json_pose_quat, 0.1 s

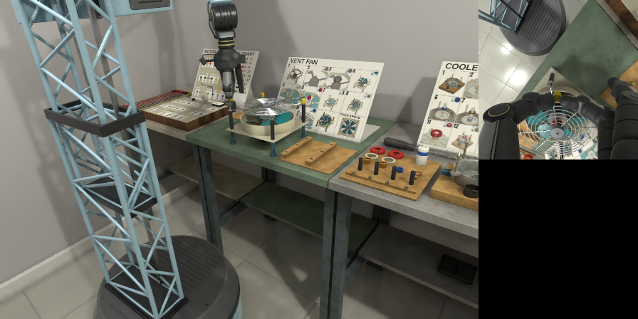R 378 -133 987, 0 1 -100, 85 53 0, 7, tips 0 -18 158, 30 95 176, 0 13 160, -30 99 175. Camera -541 -924 1322, 68 58 -45, 61 -79 -8
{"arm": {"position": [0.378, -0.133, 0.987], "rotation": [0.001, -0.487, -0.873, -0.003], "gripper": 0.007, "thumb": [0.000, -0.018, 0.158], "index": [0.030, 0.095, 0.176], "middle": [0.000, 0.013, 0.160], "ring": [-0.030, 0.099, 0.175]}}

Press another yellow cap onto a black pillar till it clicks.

{"arm": {"position": [0.361, -0.140, 0.979], "rotation": [0.004, -0.480, -0.877, 0.002], "gripper": 0.000, "thumb": [0.000, -0.015, 0.156], "middle": [0.000, 0.007, 0.157]}}
